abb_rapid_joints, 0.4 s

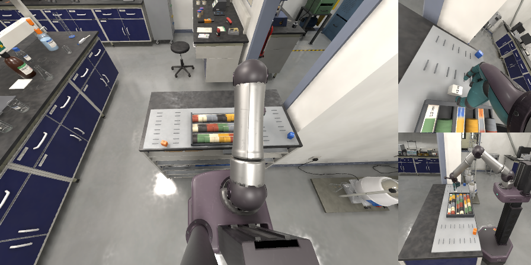R joints 3 57 -18 82 -30 49 115, 547 -249 79, 0 0 -100, -30 -95 0, 32, tips 15 15 124, 15 79 125, 6 44 74, -10 40 66, -22 39 59. Torso joints 819. Base. Camera 11 151 798, 51 -2 -86, -4 -100 0
MoveAbsJ [3.3,56.6,-18.0,82.4,-29.5,49.2,114.7], vmax, fine, tool0;
g_MoveTo 31.9;
Set_thumb [15.2,14.7,124.2];
Set_index [14.5,79.3,125.2];
Set_middle [6.3,43.9,73.9];
Set_ring [-9.8,40.5,65.8];
Set_little [-21.6,39.5,59.4];
Set_torso [818.5];
Set_base [0.0,0.0,0.0];

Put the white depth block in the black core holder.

MoveAbsJ [2.6,50.3,-22.4,98.7,-51.7,15.0,101.4], vmax, fine, tool0;
g_MoveTo 32.3;
Set_thumb [14.9,14.3,124.2];
Set_middle [6.4,43.9,74.1];
Set_ring [-9.8,40.5,65.2];
Set_little [-21.5,39.5,59.5];
Set_torso [817.1];
